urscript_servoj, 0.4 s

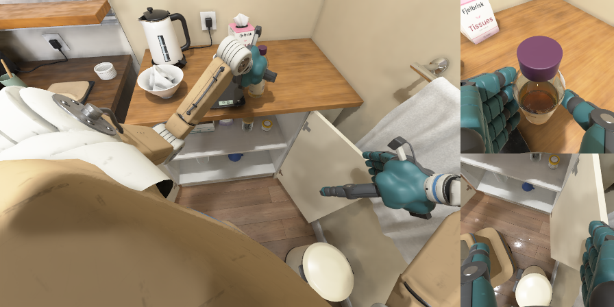R joints 18 11 123 40 -112 55, 476 -128 928, 27 45 -85, 89 -46 3, 156, tips 0 -96 181, 43 93 184, 14 93 184, -14 93 184, -43 93 184. L joints 22 28 112 13 -82 113, 658 349 1000, 77 12 -62, 16 -99 1, 68, tips 0 50 180, 43 -43 184, 14 -43 184, -14 -43 184, -43 -43 184. Torso joints 517. Camera 79 44 1402, 43 33 -84, 61 -79 0
servoj([0.3071, 0.1902, 2.1385, 0.6984, -1.9492, 0.9658]) # right
rq_move(0) # right
set_thumb([0.000, -0.096, 0.181]) # right
set_index([0.043, 0.093, 0.184]) # right
set_middle([0.014, 0.093, 0.184]) # right
set_ring([-0.014, 0.093, 0.184]) # right
set_little([-0.043, 0.093, 0.184]) # right
servoj([0.3895, 0.4804, 1.9609, 0.2236, -1.4318, 1.9747]) # left
rq_move(145) # left
set_thumb([0.000, 0.050, 0.180]) # left
set_index([0.043, -0.043, 0.184]) # left
set_middle([0.014, -0.043, 0.184]) # left
set_ring([-0.014, -0.043, 0.184]) # left
set_little([-0.043, -0.043, 0.184]) # left
set_torso([0.517])

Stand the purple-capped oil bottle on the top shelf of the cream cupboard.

rq_move(155) # left
set_index([0.043, -0.035, 0.184]) # left
set_middle([0.014, -0.041, 0.183]) # left
set_ring([-0.014, -0.035, 0.184]) # left
set_little([-0.043, -0.035, 0.184]) # left
